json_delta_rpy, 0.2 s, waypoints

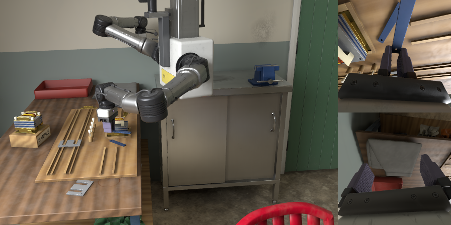R 48 -623 283, 0 0 -100, 0 100 0, 94. L 435 169 89, 0 0 -100, 61 79 0, 15. Base. Camera 682 1652 703, -32 -88 -35, -94 35 -2

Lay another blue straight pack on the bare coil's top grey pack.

{"right": {"position": {"x": -0.1, "y": 0.0, "z": 0.0}}, "left": {"position": {"x": 7.4, "y": -49.2, "z": 7.1}, "rotation": {"roll": -0.1, "pitch": -0.2, "yaw": 13.0}, "grip": 0.00}, "base": {"forward": -0.1, "left": 0.1, "turn_left": 0.0}}
